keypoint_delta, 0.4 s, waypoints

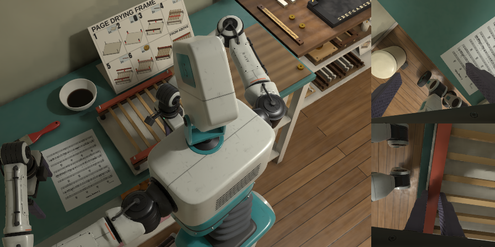R -75 1346 819, 0 100 0, -56 0 83, 21. L -458 1224 542, 0 100 0, -2 0 100, 128. Base. Camera 1438, -1 84 55, 100 2 0

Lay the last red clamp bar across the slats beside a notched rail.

R503501499494500508504500493 L500500500 B500500500
